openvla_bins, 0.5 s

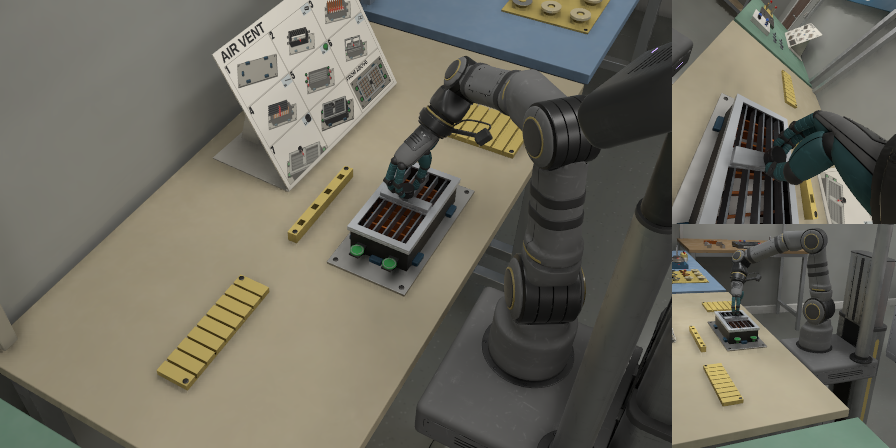R 126 -64 1410, -5 72 69, -87 31 -39, 20, tips 13 21 104, 20 54 105, 5 54 105. Base. Camera 1922, -2 -70 -71

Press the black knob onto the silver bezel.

128 133 133 130 129 127 13 129 139 125 127 123 127 128 123 126 128 128 128
